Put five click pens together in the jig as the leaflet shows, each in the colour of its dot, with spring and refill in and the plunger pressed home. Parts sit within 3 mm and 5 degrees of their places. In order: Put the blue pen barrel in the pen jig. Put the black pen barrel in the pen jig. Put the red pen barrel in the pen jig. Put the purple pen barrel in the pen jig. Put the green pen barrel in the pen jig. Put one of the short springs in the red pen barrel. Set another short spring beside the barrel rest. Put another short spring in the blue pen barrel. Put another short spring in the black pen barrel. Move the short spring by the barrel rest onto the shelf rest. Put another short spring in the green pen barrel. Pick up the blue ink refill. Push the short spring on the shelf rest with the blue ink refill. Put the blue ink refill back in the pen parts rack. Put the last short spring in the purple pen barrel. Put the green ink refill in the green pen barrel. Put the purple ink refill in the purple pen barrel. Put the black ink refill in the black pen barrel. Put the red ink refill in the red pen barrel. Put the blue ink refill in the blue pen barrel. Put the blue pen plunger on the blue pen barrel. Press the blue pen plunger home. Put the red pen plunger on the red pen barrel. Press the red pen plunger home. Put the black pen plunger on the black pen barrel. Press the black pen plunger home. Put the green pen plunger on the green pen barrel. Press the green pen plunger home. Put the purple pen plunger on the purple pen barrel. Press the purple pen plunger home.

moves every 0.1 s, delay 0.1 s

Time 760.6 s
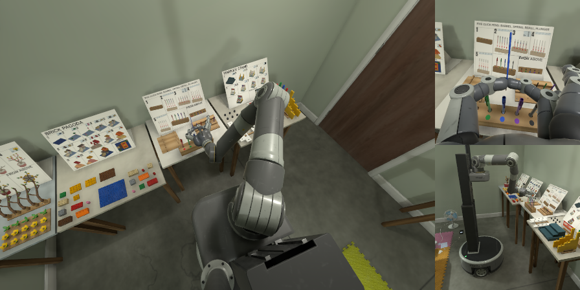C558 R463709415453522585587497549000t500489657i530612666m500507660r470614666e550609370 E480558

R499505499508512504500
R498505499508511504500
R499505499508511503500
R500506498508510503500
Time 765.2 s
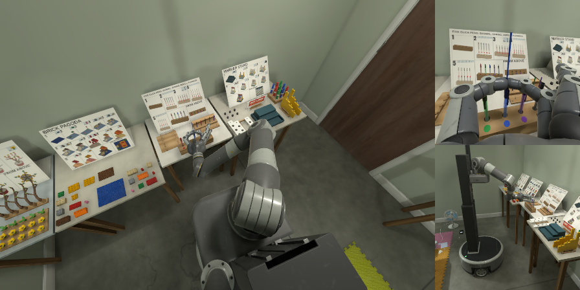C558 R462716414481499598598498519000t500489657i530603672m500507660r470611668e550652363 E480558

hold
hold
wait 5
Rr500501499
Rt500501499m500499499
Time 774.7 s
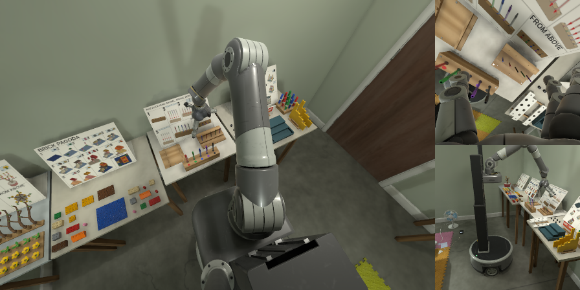C557 R475706421498599513546489588152t500407676i530625657m500590678r470625657e518565359 E480558

hold
hold
hold
hold
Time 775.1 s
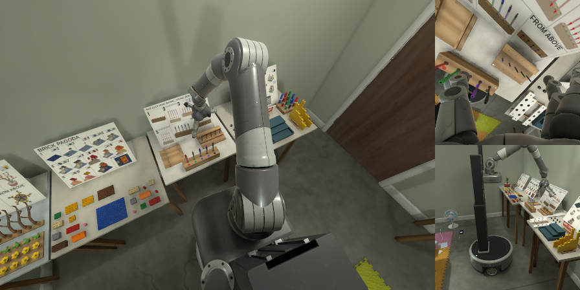C557 R475706421498599513546489588152t500407676i530625657m500590678r470625657e518565358 E480558

hold
hold
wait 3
R499504499t500503500m500498500
R499508499t500511500m500489500
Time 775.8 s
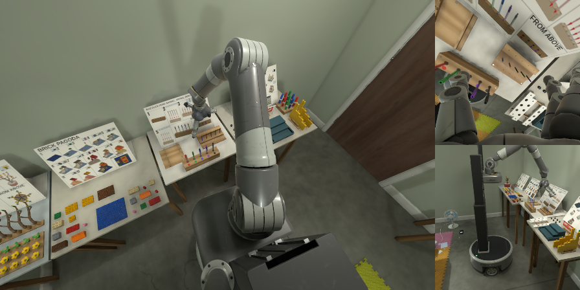C558 R475707421498599513546489588152t500407676i530625657m500590678r470625657e518565358 E480558

R498511500t500512500m500488500
R498513500t500511500m500489500
R499513499t500509499m500490499
R499513499t500507500m500490500
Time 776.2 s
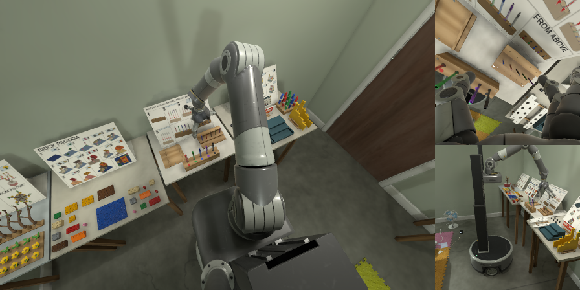C558 R475712420498599513546489588132t500421676i530625657m500576679r470625657e517568360 E480558

R498513499t500506500m500489500
R498514500t500506500m500489500
R498514500t500507500m500489500
R499514500t500508500m500489500
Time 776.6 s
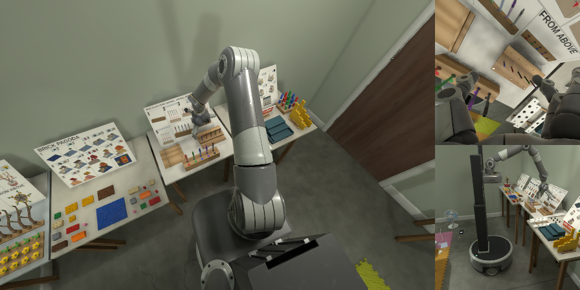C558 R474718420498599513546489588111t500428676i530625657m500563678r470625657e515572362 E480558

R500514500t500508500m500489500
R499515499t500509500m500488500
R498514500t500509500m500488500
R499513500t500509500m500488500
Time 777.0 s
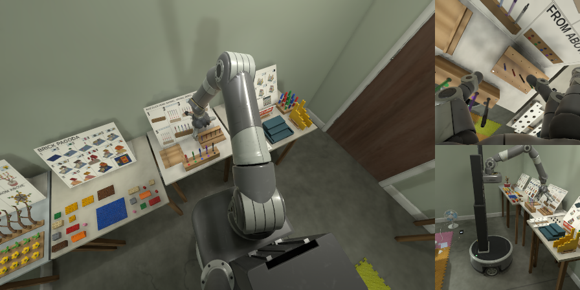C558 R473724420498599513546489588089t500437676i530625657m500549678r470625657e513577363 E480558

R500513500t500509500m500488500
R500513499t500509500m500488500
R500511499t500509500m500487500
R500509500t500511500m500487500
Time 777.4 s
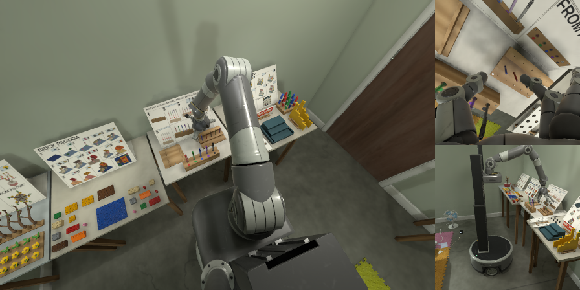C558 R473730420498599513546489588068t500445676i530625657m500537678r470625657e511581365 E480558

R500507501t500511500m500487500
R499506500t500512500m500488500
R499503500t500512500m500494500
Rt500513499m500496499
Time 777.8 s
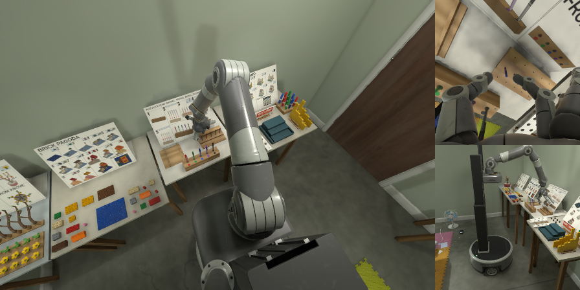C558 R473733420498599513546489588038t500459676i530625657m500520679r470625657e510584366 E480558

R500500500t500513499
Rt500513500
R500500500t500512500m500499500
Rt500502499i500499501m500494498r500499501
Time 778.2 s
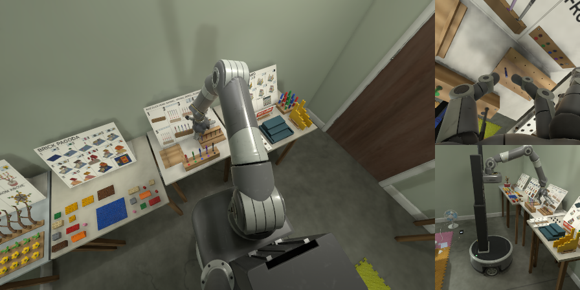C558 R473733420498599513546489588023t500471676i530625657m500518678r470625657e510584366 E480558

Rt500508497i500495505m500483494r500496504
Rt500502500i500500501m500499500r500499500
Rt500509498i500497503m500493498r500498501
Rt500500502i500502498m500510504r500503497
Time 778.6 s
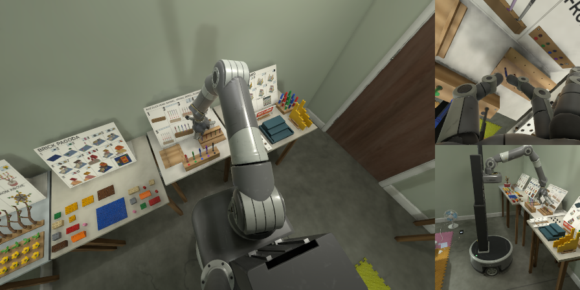C558 R473733420498599513546489588007t500479675i530623658m500510675r470621660e510584366 E480558

Rt500500501r500503497
Rr500503497
Ri500503497r500503497
Rm500501500r500506494
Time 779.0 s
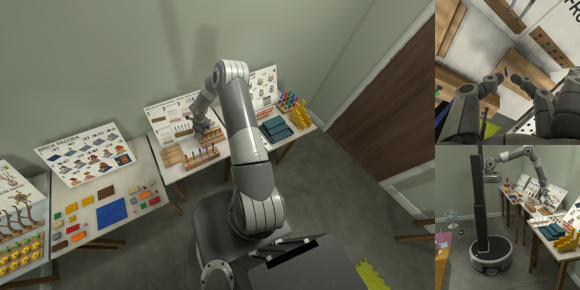C558 R473733420498599513546489588013t500480676i530622659m500517678r470618663e510584366 E480558

hold
Ri500504496
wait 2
R501503499
R501507498
R501509499
R500507500
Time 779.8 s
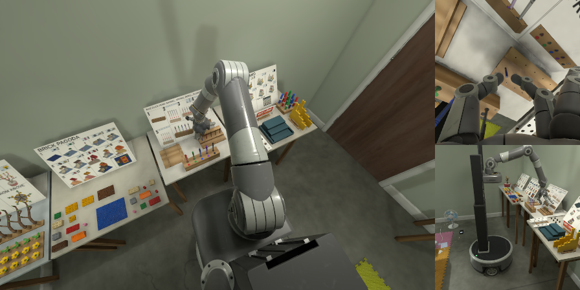C558 R473735420498599513546489588014t500480676i530622659m500517678r470619662e510585366 E480558

R500506500e502505502
R501504499
hold
R500500500
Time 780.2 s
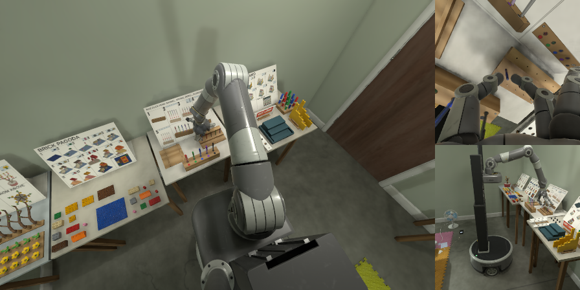C558 R473738420498599513546489588014t500480676i530622659m500517678r470619662e510587367 E480558

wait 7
Rt500502500i500503498m500497500
R499500500t500505500m500495500
R499501501m500495500
Rt500505500m500495500
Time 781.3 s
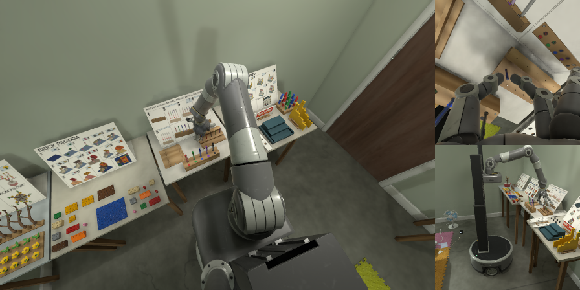C558 R473738420498599514546489588010t500481676i530623658m500515678r470619662e510587367 E480558

Rt500505500m500495500
Rt500505500m500495500
Rt500501499m500497498
Rt500503498i500496504m500493496r500503497
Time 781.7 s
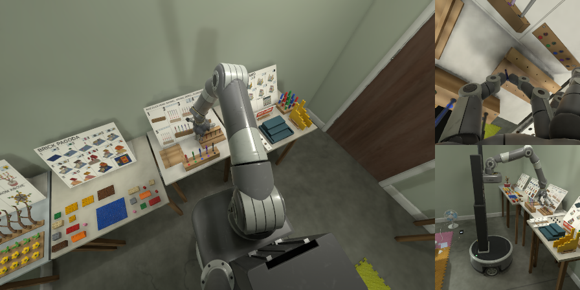C558 R473738420498599513546489588002t500486676i530624657m500511679r470619662e510587367 E480558

Rt500504497i500493506m500490495r500498502
Rt500505498i500493506m500492497r500495504
Ri500492506m500492497r500494505
Rt500505498i500492506r500494504
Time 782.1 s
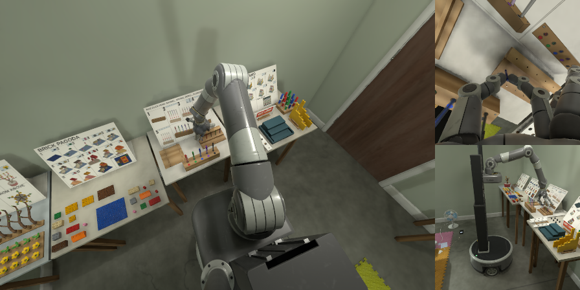C558 R473738420498599513546489588001t500486675i530619662m500510678r470616664e510587367 E480558

Ri500492506r500495504
Ri500492505r500497502
Ri500492505
Ri500492505
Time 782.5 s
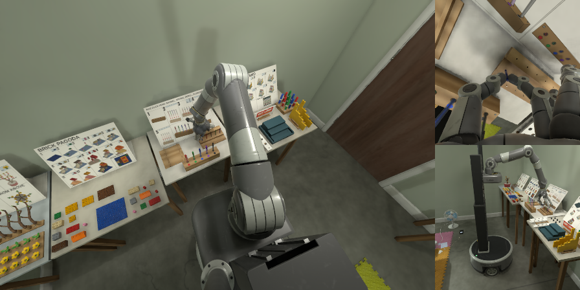C558 R473738420498599513546489588001t500486675i530610669m500510678r470608670e510587367 E480558

Ri500492505r500499501
hold
hold
hold
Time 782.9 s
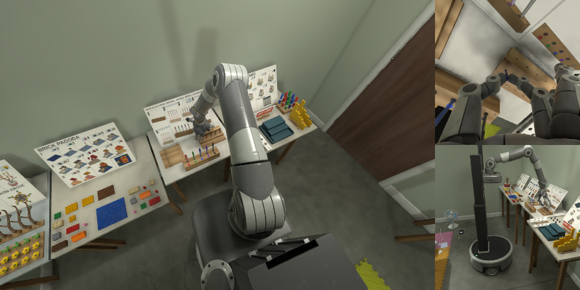C558 R473738420498599513546489588001t500486675i530601674m500510678r470608670e510587367 E480558

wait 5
R499499500
R499494500e500494500
R500487500e500488500
R501486500e500486500
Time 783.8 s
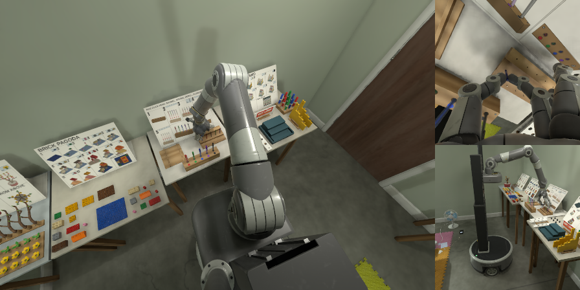C558 R473738420498599513546489588001t500486675i530599675m500510678r470606672e510587367 E480558

R500492499e500492500
hold
hold
hold
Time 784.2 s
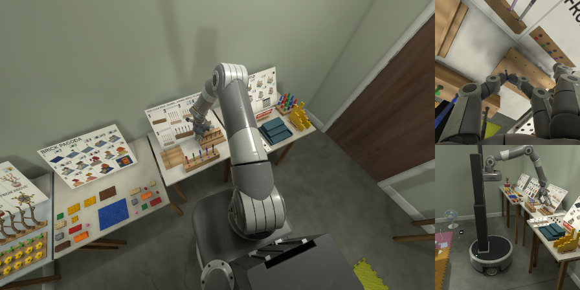C557 R473738420498599514546489588001t500486675i530599675m500510678r470606672e510587367 E480558

hold
hold
hold
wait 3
R500498500e500498500
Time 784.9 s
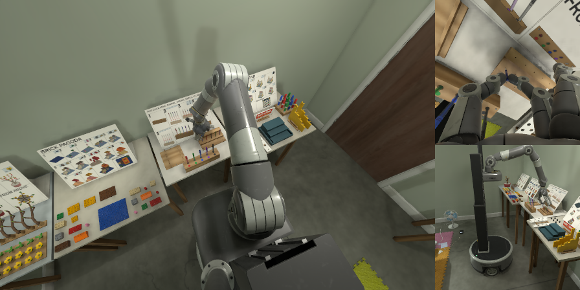C558 R473737420498599513546489588001t500486675i530599675m500510678r470606672e510587367 E480558

R500492500e500492500
R500487500e500487500
R500488500e500488501
hold
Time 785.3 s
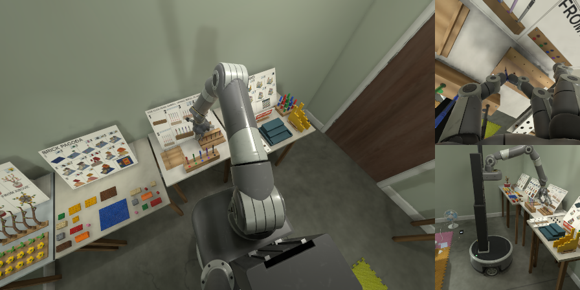C558 R473737420498599514546489588001t500486675i530599675m500510678r470606672e510587367 E480558

hold
hold
hold
hold
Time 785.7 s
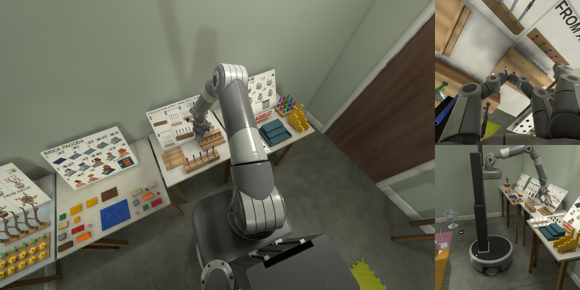C558 R473738420498599513546489588001t500486675i530599675m500510678r470606672e510588367 E480558

hold
hold
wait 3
R500493498
R500486497
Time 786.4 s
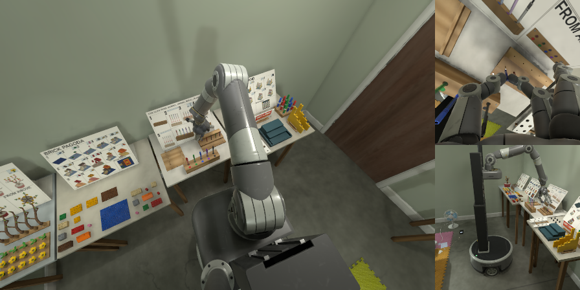C558 R473738420498599513546489588001t500486675i530599675m500510678r470606672e510588367 E480558

R501481494
R501479492
R501478491500500499500
R500478489
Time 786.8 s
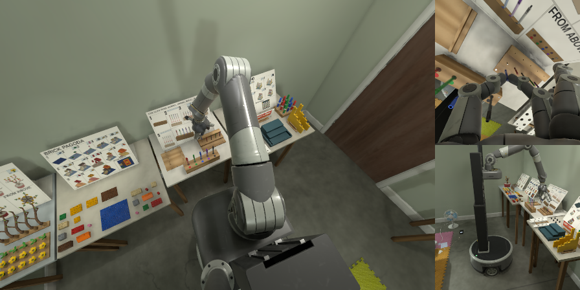C558 R473731418498599514546489588001t500486675i530599675m500510678r470606672e511580365 E480558

R499478487
R499479486
R500481484
R500483483
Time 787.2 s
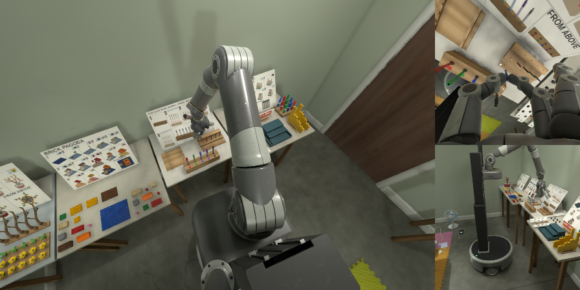C558 R473720411499599514546488588001t500486675i530599675m500510678r470606672e510570360 E480558

R500484481500500499500
R501486479
R501489477
R501491475e498485488
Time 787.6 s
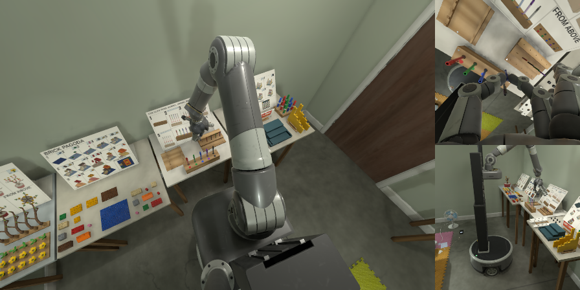C558 R473713403499599515546487588001t500486675i530599675m500510678r470606672e509562354 E480558

R501494474e496487488
R500497474e493489489
R499499476500500499500e492492490
R500500480e492494492
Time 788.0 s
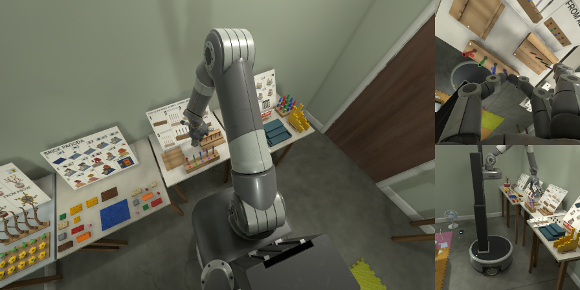C557 R473711391500599515546487588001t500486675i530599675m500510678r470606672e507555348 E480558

R501502484e492496494
R501504487499500500500e493498496
R500504489e494499497
R500502492e495499498
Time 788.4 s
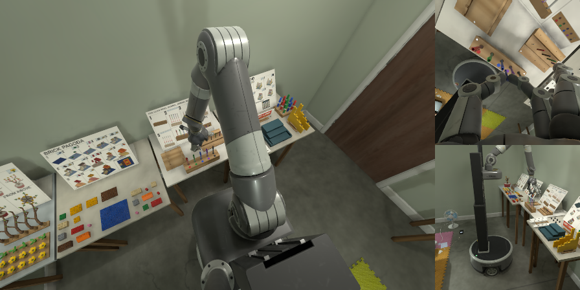C558 R473712384500599514546487588001t500486675i530599675m500510678r470606672e503553345 E480558

Re497499499
R500500499
hold
hold
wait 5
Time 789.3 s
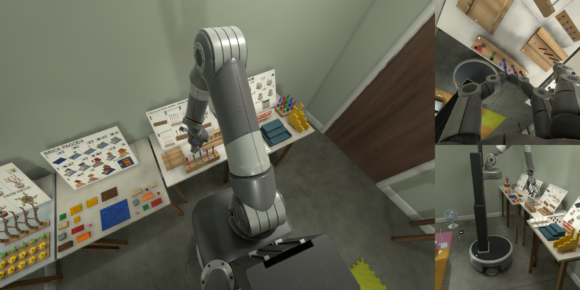C558 R473713383500599514546487588001t500486675i530599675m500510678r470606672e502553345 E480558

hold
R499502501
R498504502
R498504501
R500504500
R501503499
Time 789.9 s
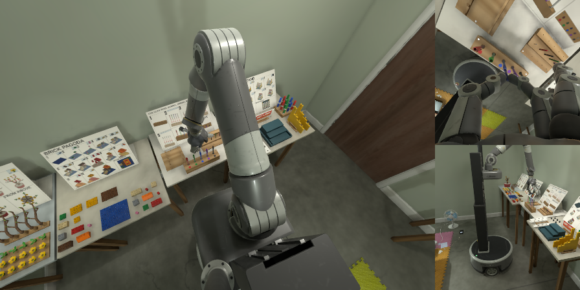C558 R473714383500599514546487588001t500486675i530599675m500510678r470606672e501554345 E480558

hold
hold
hold
R500500500
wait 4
R499501500
hold
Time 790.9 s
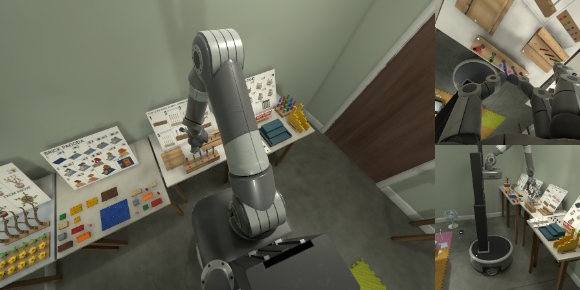C558 R473715383500599514546487588001t500486675i530599675m500510678r470606672e500555346 E480558

R500501500
R501501500
hold
hold
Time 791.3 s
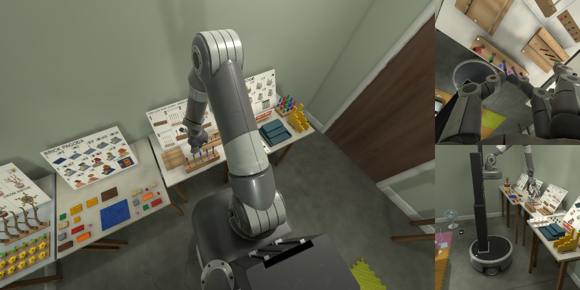C558 R473715383500599514546487588001t500486675i530599675m500510678r470606672e500555346 E480558

hold
hold
R500500500
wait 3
R500501500
R500503500e501504500
R500505500e501505499
Re501503499
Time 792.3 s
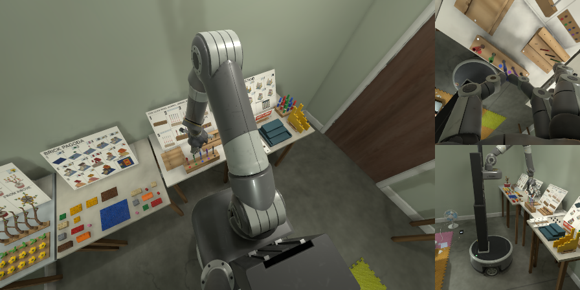C557 R473715383500599514546487588001t500486675i530599675m500510678r470606672e500555346 E480558

hold
hold
hold
hold
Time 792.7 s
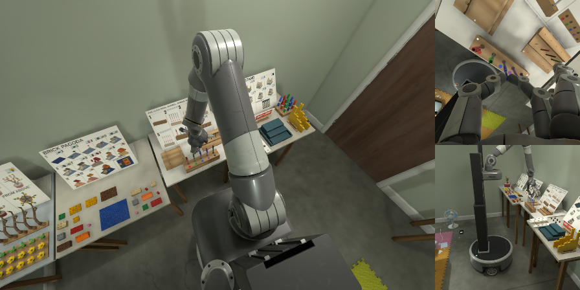C558 R473715383500599514546487588001t500486675i530599675m500510678r470606672e500555346 E480558

hold
hold
hold
hold
hold
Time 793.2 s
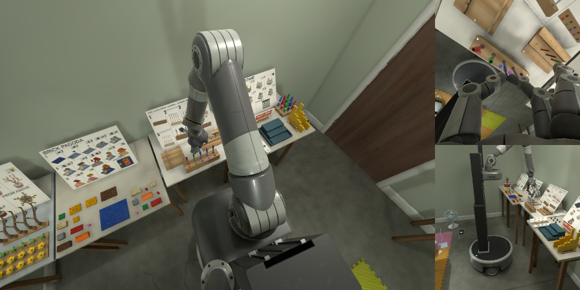C558 R473715383500599514546487588001t500486675i530599675m500510678r470606672e500555346 E480558

hold
hold
hold
R500501500
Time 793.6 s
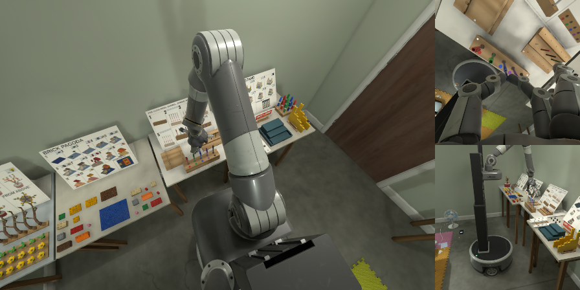C558 R473715383500599514546487588001t500486675i530599675m500510678r470606672e500555346 E480558

R500505500e500505500
R500510500e500510500
R500510500e500510500
Re500504500
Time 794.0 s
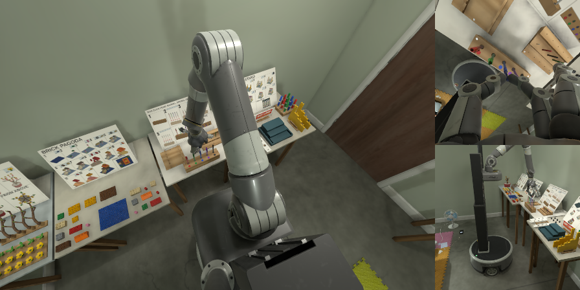C558 R473715383500599514546487588001t500486675i530599675m500510678r470606672e500554346 E480558

hold
hold
hold
hold
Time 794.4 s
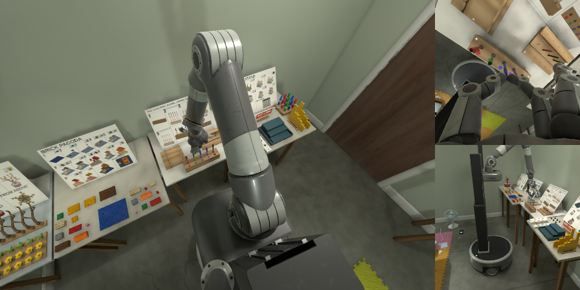C558 R473715383500599514546487588001t500486675i530599675m500510678r470606672e500555346 E480558

hold
hold
hold
hold
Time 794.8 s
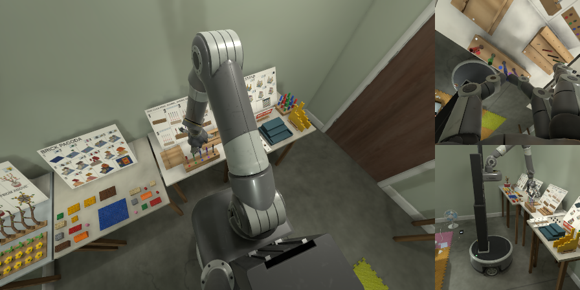C558 R473715383500599514546487588001t500486675i530599675m500510678r470606672e500555346 E480558

hold
hold
hold
hold
